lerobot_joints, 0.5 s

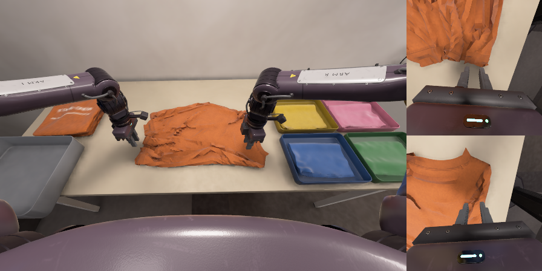R joints 108 37 -124 103 -68 14 58, 454 -200 119, -10 0 -100, -99 -8 10, 26. L joints 106 51 -124 95 -71 12 42, 472 292 112, -10 -1 -100, -100 1 10, 22. Torso joints 749. Base. Head 0 55. Camera 127 -14 652, 57 1 -82, 0 -100 -1
{"right_j1.pos": 108.1, "right_j2.pos": 37.3, "right_j3.pos": -123.6, "right_j4.pos": 102.7, "right_j5.pos": -68.0, "right_j6.pos": 13.7, "right_j7.pos": 58.2, "right_grip.pos": 24, "left_j1.pos": 106.0, "left_j2.pos": 50.8, "left_j3.pos": -124.2, "left_j4.pos": 95.0, "left_j5.pos": -70.9, "left_j6.pos": 12.5, "left_j7.pos": 41.6, "left_grip.pos": 20, "t1.pos": 748.8, "forward.pos": 0.0, "left.pos": 0.0, "turn_left.pos": 0.0, "pan.pos": 0.0, "tilt.pos": 55.0}

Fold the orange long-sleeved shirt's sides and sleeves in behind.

{"right_j1.pos": 103.5, "right_j2.pos": 29.5, "right_j3.pos": -117.9, "right_j4.pos": 103.3, "right_j5.pos": -67.7, "right_j6.pos": 8.9, "right_j7.pos": 75.6, "right_grip.pos": 24, "left_j1.pos": 104.7, "left_j2.pos": 50.5, "left_j3.pos": -124.4, "left_j4.pos": 100.8, "left_j5.pos": -67.1, "left_j6.pos": 7.2, "left_j7.pos": 36.2, "left_grip.pos": 23, "t1.pos": 748.8, "forward.pos": 0.1, "left.pos": 0.0, "turn_left.pos": 0.0, "pan.pos": 0.0, "tilt.pos": 55.0}
